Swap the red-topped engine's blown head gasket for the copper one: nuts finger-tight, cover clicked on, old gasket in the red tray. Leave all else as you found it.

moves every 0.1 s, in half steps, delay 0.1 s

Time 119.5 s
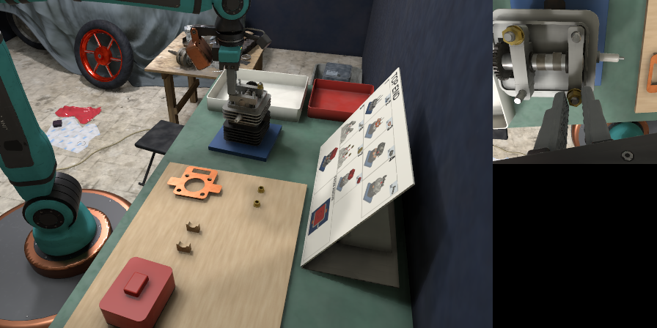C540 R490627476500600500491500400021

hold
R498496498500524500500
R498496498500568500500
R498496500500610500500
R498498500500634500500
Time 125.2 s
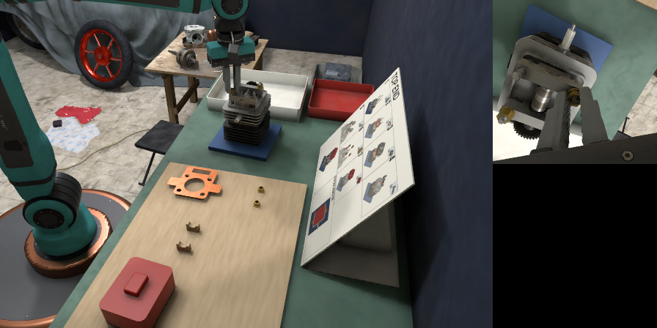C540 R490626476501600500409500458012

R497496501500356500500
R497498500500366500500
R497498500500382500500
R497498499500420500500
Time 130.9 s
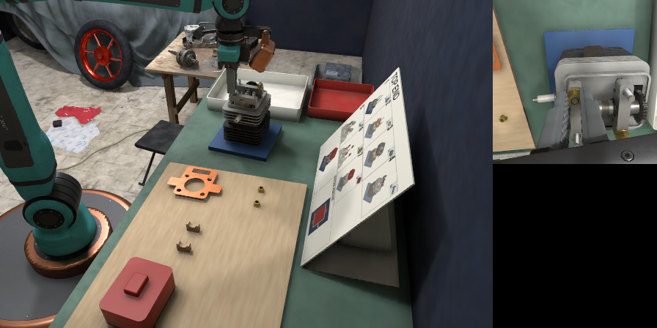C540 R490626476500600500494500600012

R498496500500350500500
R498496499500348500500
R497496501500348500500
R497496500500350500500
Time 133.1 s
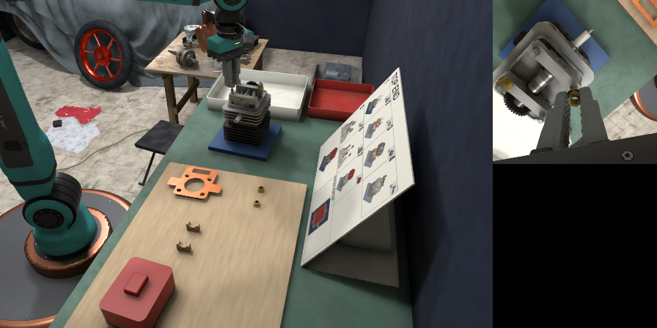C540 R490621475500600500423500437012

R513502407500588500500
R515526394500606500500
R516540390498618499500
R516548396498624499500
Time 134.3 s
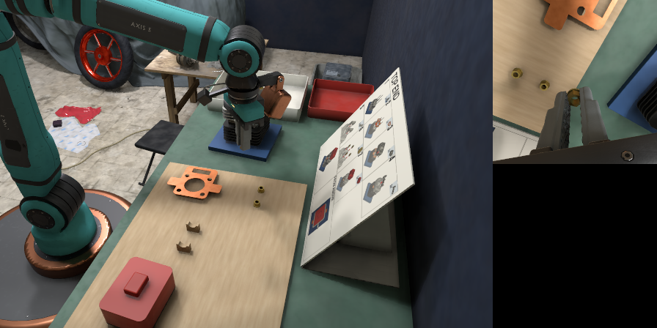C540 R498642433500600501464499593012

R503610459498604499500
R503596476498576500500
R500576488500550500500
R499552496
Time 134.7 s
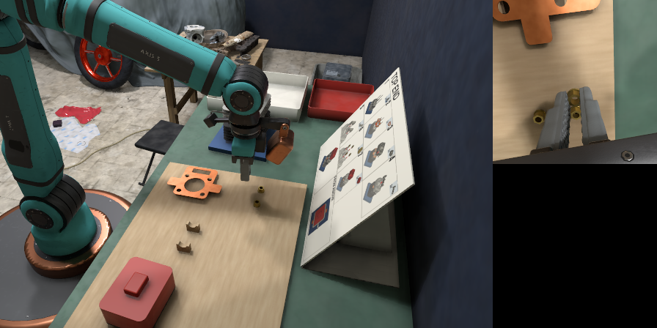C540 R499659426500600500518500598012

R498534500
R498520500
hold
hold
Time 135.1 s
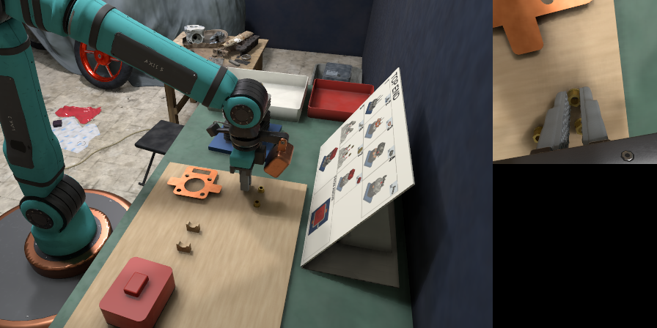C540 R499665426500600500525500597012

hold
hold
R498498501500500500515
R498498501500500500514
hold
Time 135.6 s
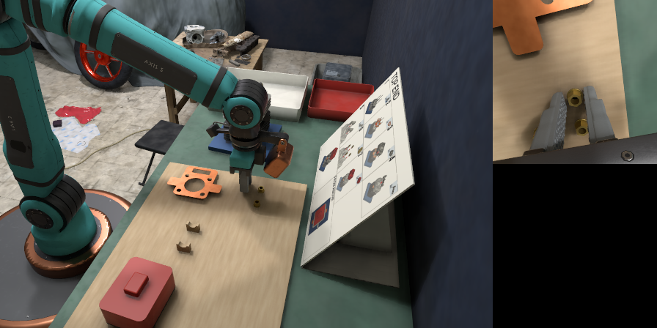C540 R499665426500600500525500597027

hold
R499494502
R499480502
R499458502499504498500
R499426502499520498500
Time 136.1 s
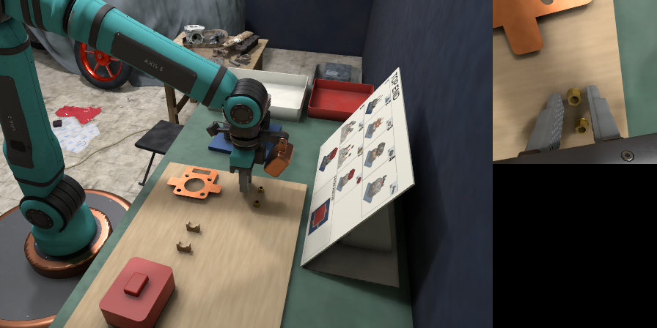C540 R499664426500600500525500597026

R500398508500540500500
R502370522500570500500
R506352540500596500500
R509352562500616500500
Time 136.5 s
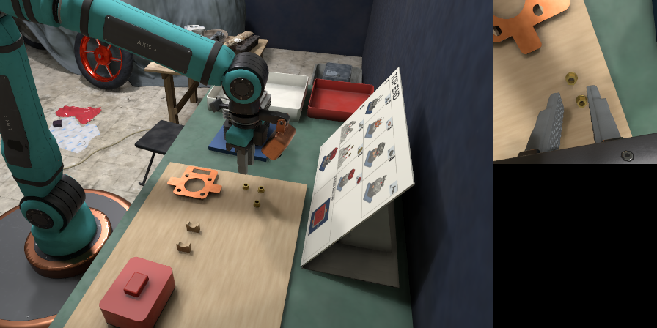C540 R499648427501600500548500588026

R513364582500624500500
R517390601501626501500
R518410615502624501500
R519432625502622501500
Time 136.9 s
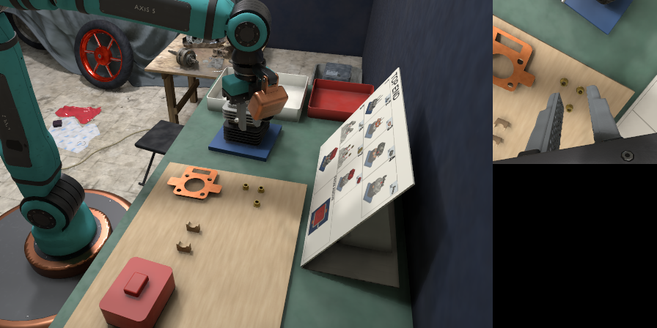C540 R502626443501600500595500530026

R520448630500620500500
R521462638500618500500
R525472645502616500500
R525482646502608500500
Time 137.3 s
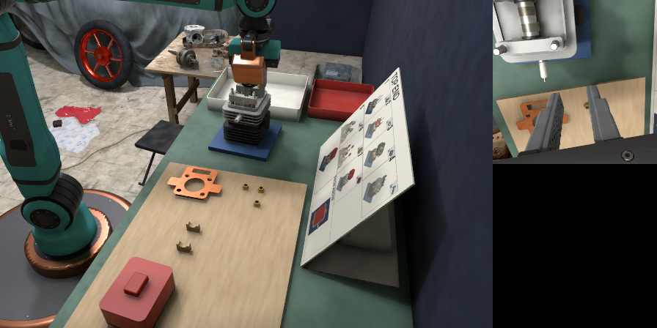C540 R505619461501600499596499473026

R522500633503592501500
R516516606503570501500
R510532570503548500500
R505536538503528500500
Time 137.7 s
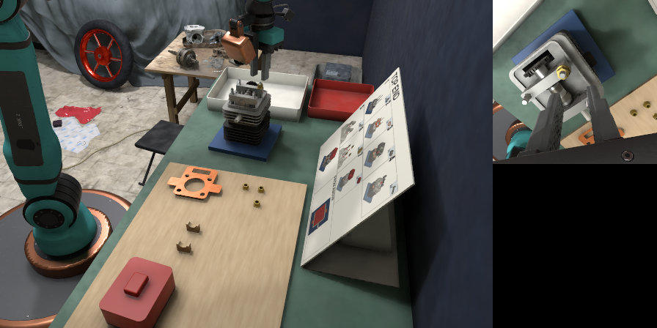C540 R508619481500600499571499430026

R502526516
hold
hold
R498498499500500500500
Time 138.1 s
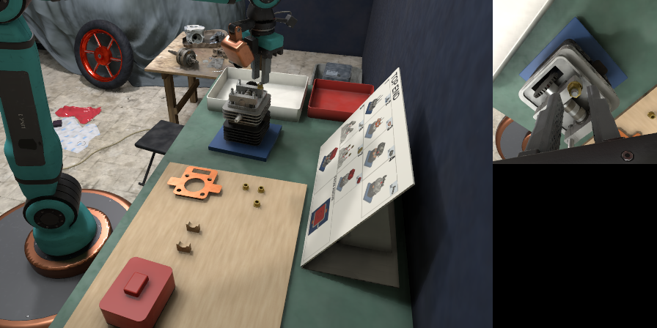C540 R509623484500600500565500424026

hold
R498498499
R497506500500498500500
R499516502500496500500
R499522502
R500522500
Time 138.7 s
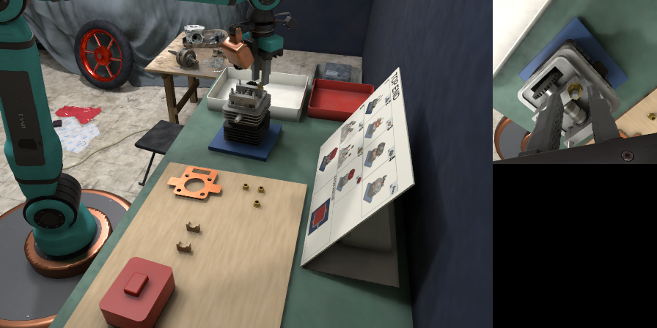C540 R509625485500600500566500425026

R498514499
R497506497500500500480
hold
hold
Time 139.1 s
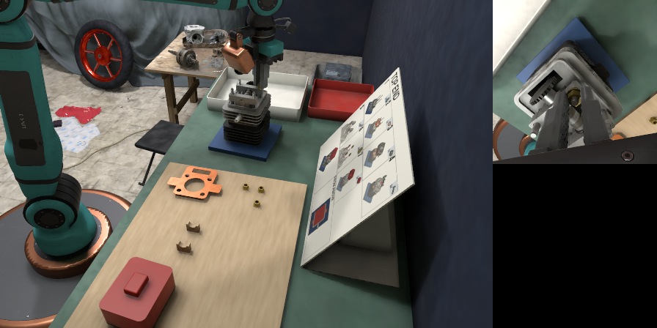C540 R509627485500600500566500425013

hold
R498498499500496500500
R498498499500462500500
R499498499500418500500
R499498499500378500500
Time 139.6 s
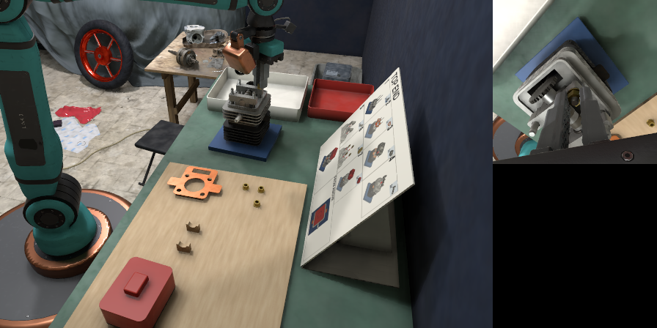C540 R509627485500600500577500436012

R497498500499360498500
R497498499499354498500
R497498499499352498500
R498498498500352500500
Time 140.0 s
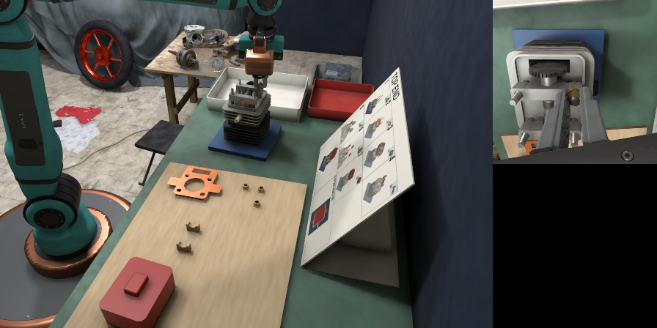C540 R509627485500600500599500510012

R498498500500352500500
R498498499500352500500
R498498499500352500500
R498498499500352500500
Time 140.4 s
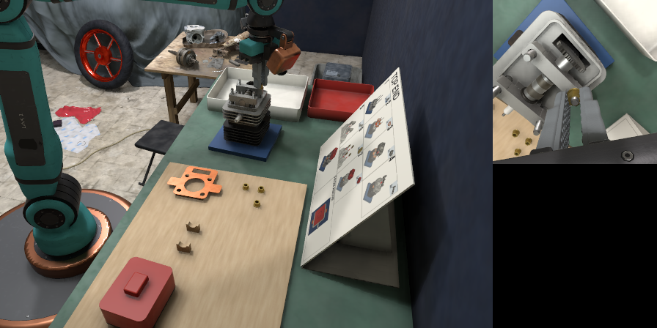C540 R509627485500600500568500573012

R499498498500352500500
R497498499500352500500
R498498499500352500500
R498498500500352500500
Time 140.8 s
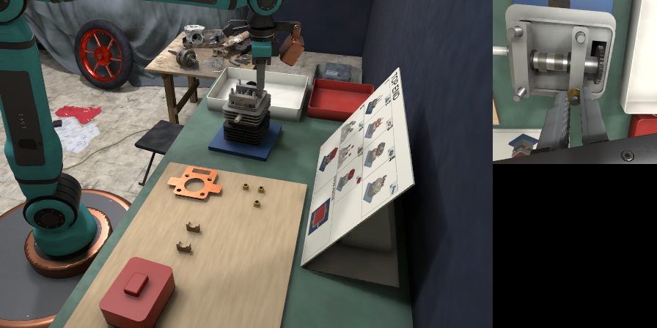C540 R509627485500600500482500598012

R498498500500352500500
R498498499500352500500
R498498499500352500500
R499498499500352500500
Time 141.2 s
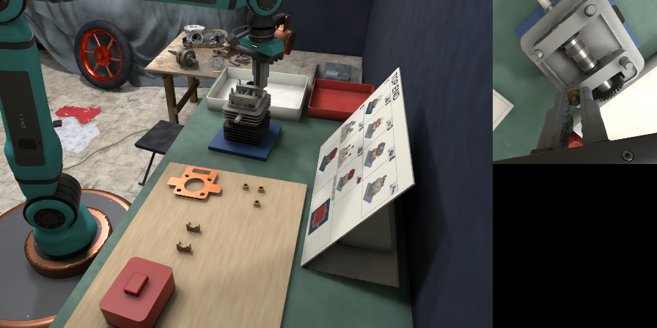C540 R509627484501600500416501554012

R497498499500352500500
R497498499500352500500
R498498498498352502500
R498498500498352502500
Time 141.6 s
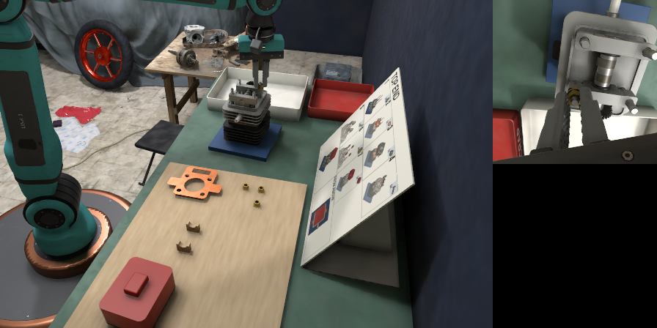C540 R509627484501600500401501485012

R498498499498352501500
R498498499500352500500
R498498499500358500500
R499498498500370500500
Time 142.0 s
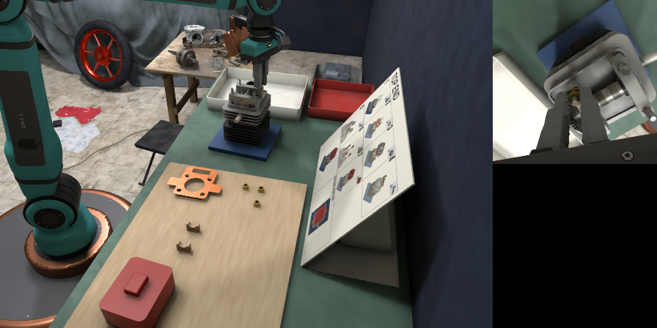C540 R509627484500600500452500412012

R497498499498402501500
R497498499498442501500
hold
hold
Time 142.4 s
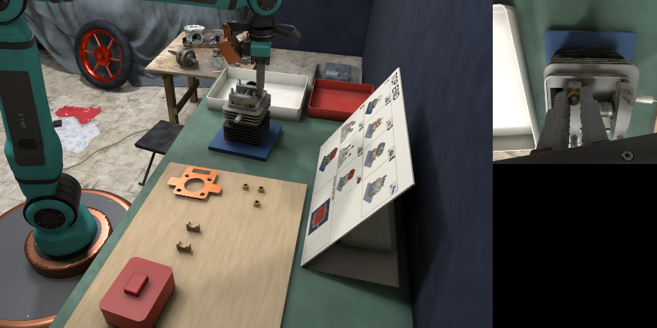C540 R509627485500600500492500400012

hold
hold
R498498500500500500514
R498498500500500500509
hold
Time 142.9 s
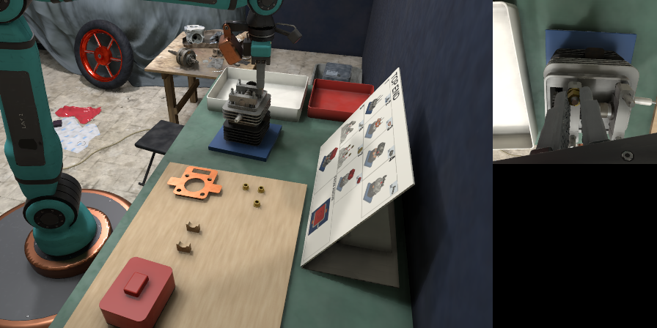C540 R509627485500600500494500400018

hold
R498498498500510500500
R498498498500550500500
R498498498500594500500
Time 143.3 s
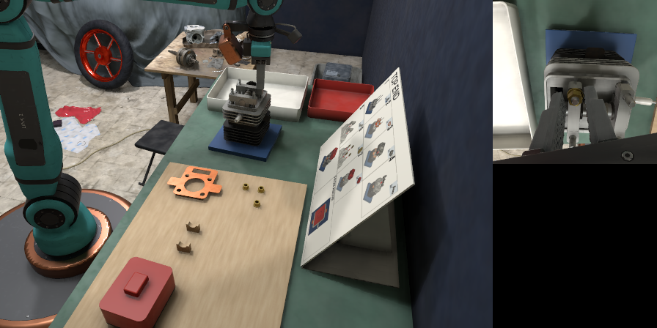C540 R509627485500600500493500400021

R498498500500626500500
R498498501500640500500
R497498499502644499500
R499498498502646499500
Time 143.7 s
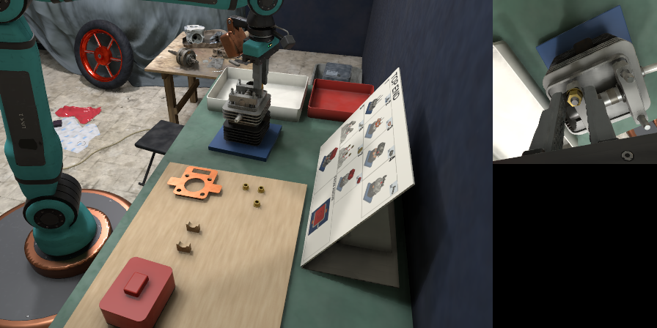C540 R509627485500600500432500427021

R498498499501646498500
R498496499500646500500
R498496499500646500500
R498496500500646500500
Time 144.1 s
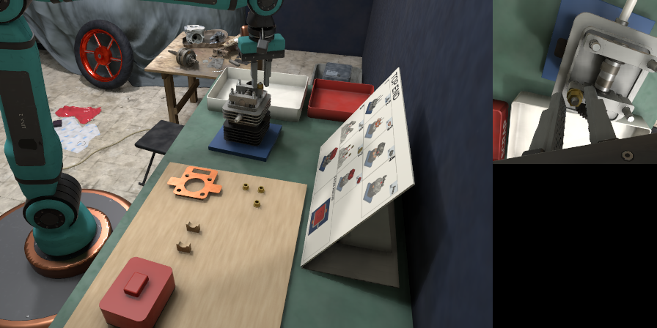C540 R509627484500600500401500489021

R498498500500646498500
R498498499499646498500
R497498499500646500500
R497498500500646500500
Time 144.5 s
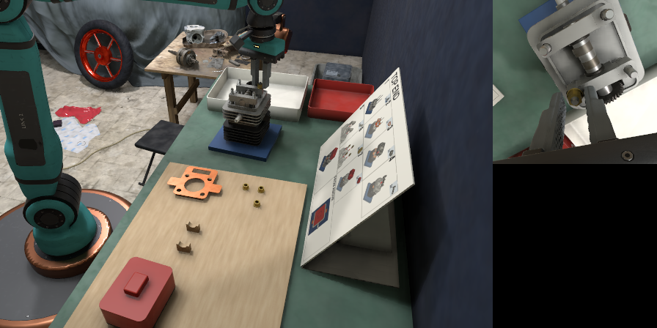C540 R509627485500600500424500565021

R498498499500646500500
R498498499500646500500
R498498499501646498500
R498498500500646498500
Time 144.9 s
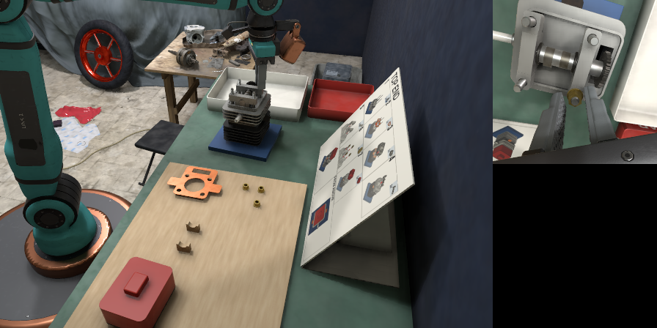C540 R509627484500600500495500600021

R498498500500646498500
R498496501500646500500
R500496500500646500500
R499496499500646500500
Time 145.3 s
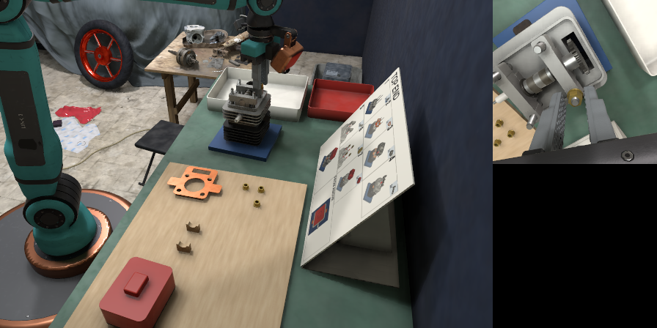C540 R509627484500600500569500572021

R498498499500646500500
R498498499500646500500
R498498500500638500500
R498498500500624500500
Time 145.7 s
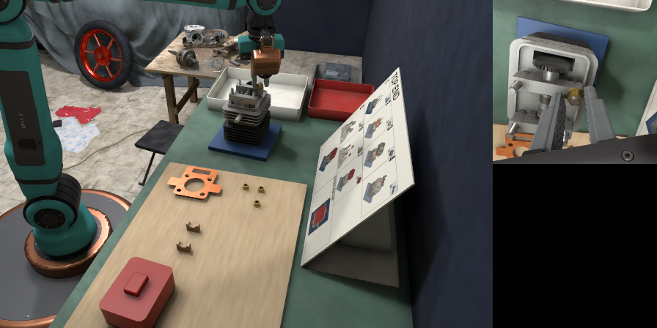C540 R509627484500600500600500500021

R498498500500586500500
R497498499500548500485
hold
hold
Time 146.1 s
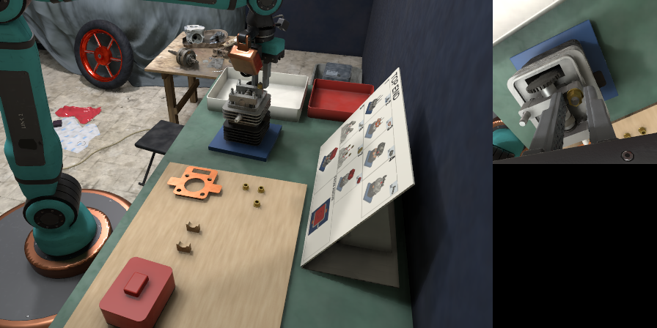C540 R509627485500600500585499447014

hold
R497498499500494500500
R497498499500460500500
R497498499500416500500
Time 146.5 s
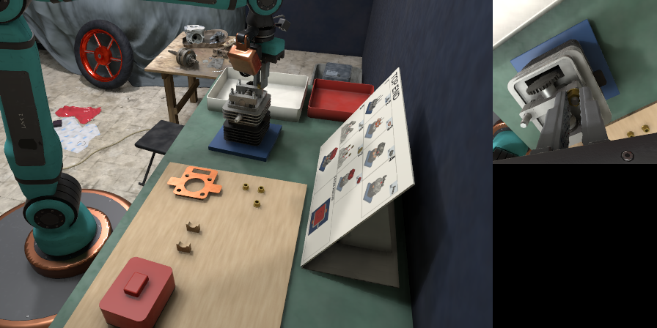C540 R509627485500600500584499446012

R497498499500378500500
R497498499500360500500
R498498499500356500500
R498498498500354500500
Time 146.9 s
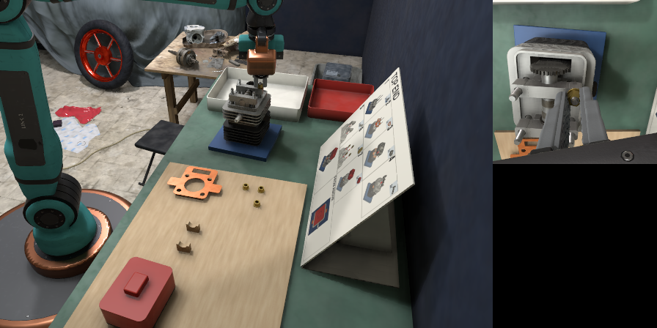C540 R509627485500600500599500517012

R498498500500354500500
R498498499500354500500
R498498499500354500500
R499498499500354500500
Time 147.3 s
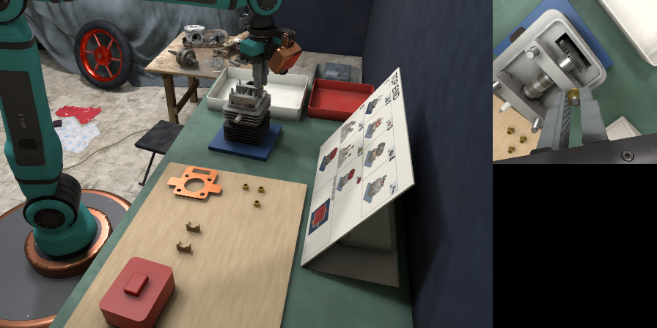C540 R509627485500600500564500577012

R497498499500354500500
R497498499500354500500
R498498498500354500500
R498498500500354500500
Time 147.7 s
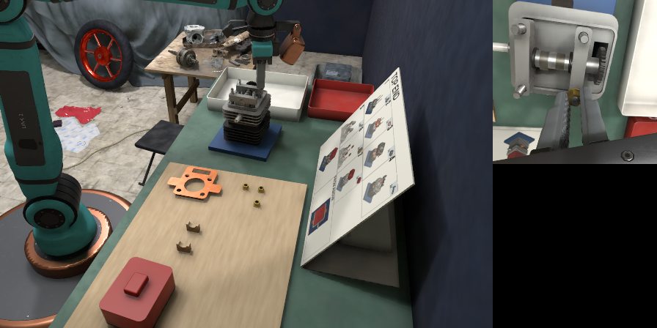C540 R509627485500600500488500599012

R498498500500354500500
R498498499500354500500
R498498499500354500500
R499498499500354500500
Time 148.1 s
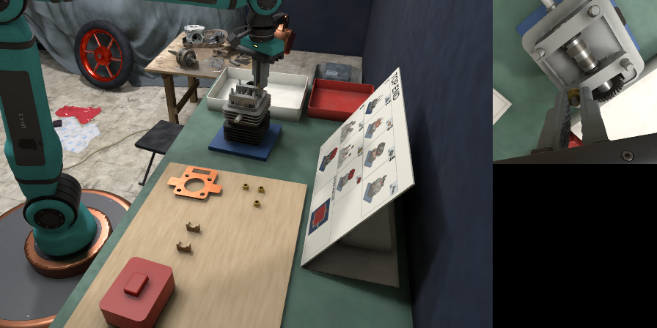C540 R509627484500600500420500559012

R497498499500354500500
R497498499500354500500
R498498500500352500500
R498498500500352502500
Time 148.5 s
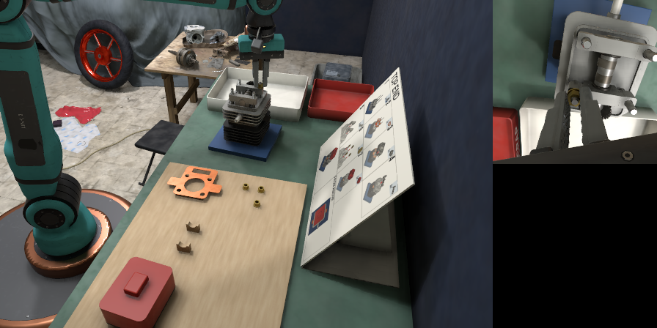C540 R509627484501600500402501482012

R498498499499354502500
R498498499499354502500
R498498499500362500500
R499498498500372500500
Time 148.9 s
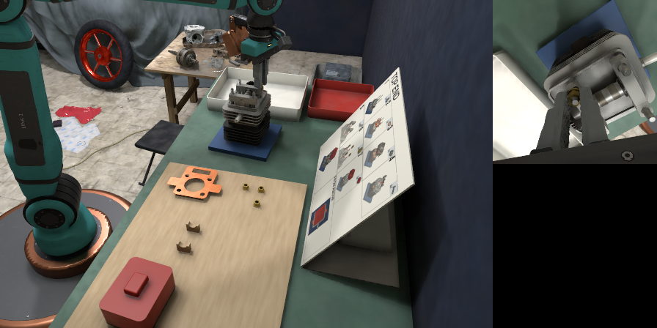C540 R509627485500600500454500411012

R497498499499406498500
R497498499497444499500
hold
hold
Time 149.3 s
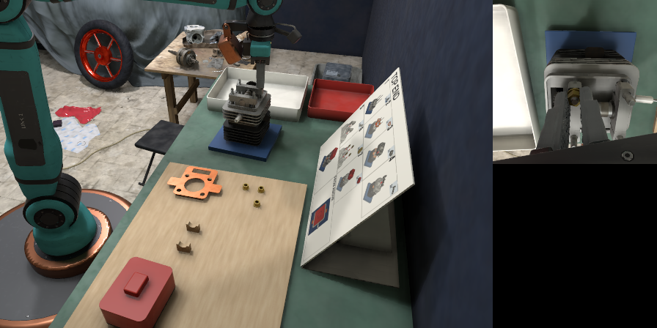C540 R509627485500600500492500400012

hold
hold
R498498500500500500514
R498498500500500500509
hold
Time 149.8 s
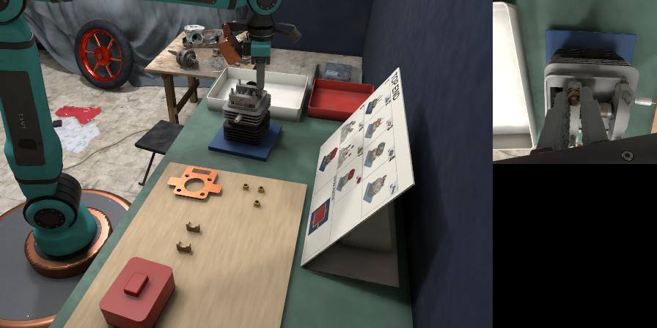C540 R509627485501600500494500400018

hold
R498498498500514500500
R498498498500554500500
R498498498500598500500
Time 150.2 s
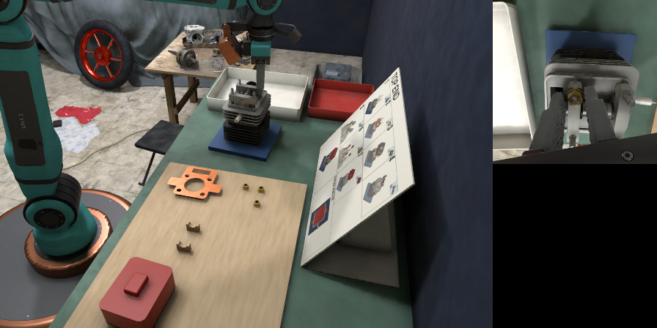C540 R509627485500600500493500400021

R498496500500628500500
R498496501502642499500
R497498499502644499500
R499498498502646499500
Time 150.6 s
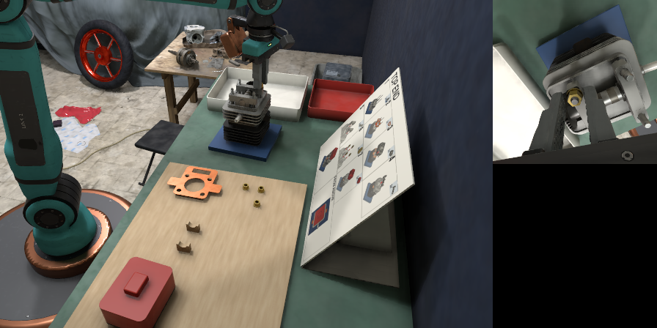C540 R509627485500600500430500428021

R498498499500646500500
R498498499500646500500
R498498499500646500500
R498498500500646498500
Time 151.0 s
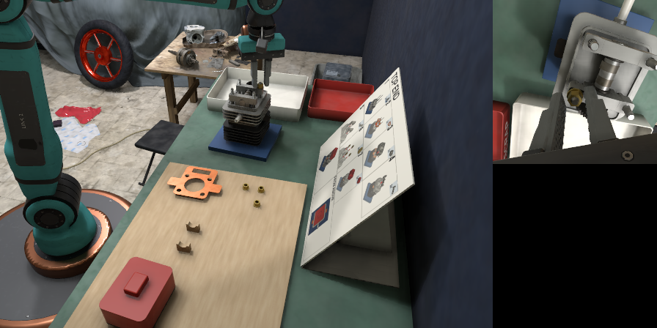C540 R509627484500600500400500491021

R498498500500646498500
R497498499502646499500
R497496499502646499500
R499496499501646499500
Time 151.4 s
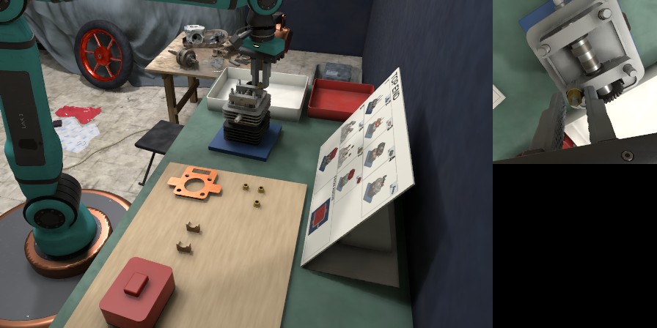C540 R509627485500600500425500566021

R498496499500646500500
R498498499500646500500
R498498500500646500500
R498498500500646500500
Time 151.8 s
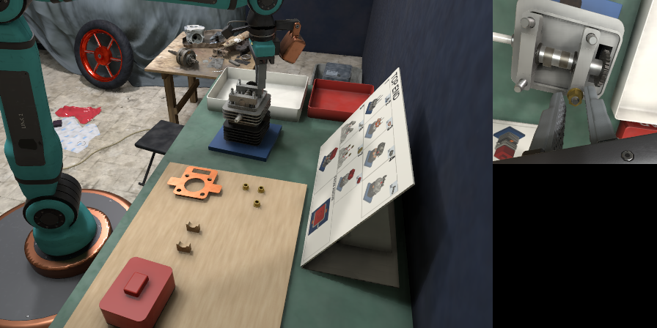C540 R509627484500600500497500600021

R498498500500646500500
R498498501500646500500
R497498499500646500500
R499498499500646500500
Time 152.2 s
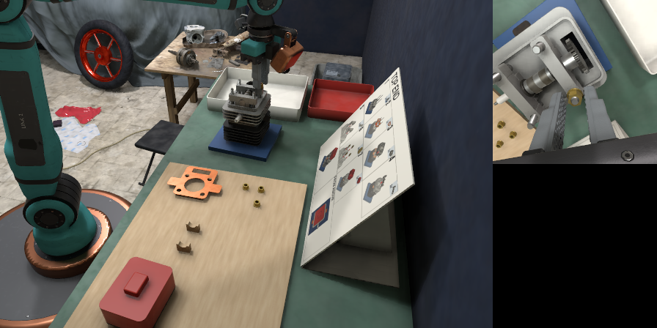C540 R509627485500600500577500564021

R498498499500646500500
R498498499500644500500
R498498500500636500500
R498496500500620500500
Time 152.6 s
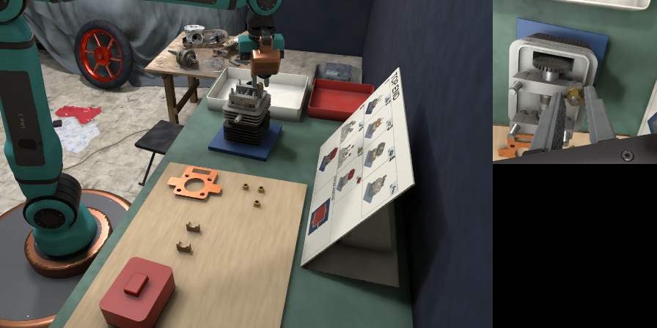C540 R509627484500600500599500488021

R498496500500584500500
R498496501500546500485
hold
R499498498
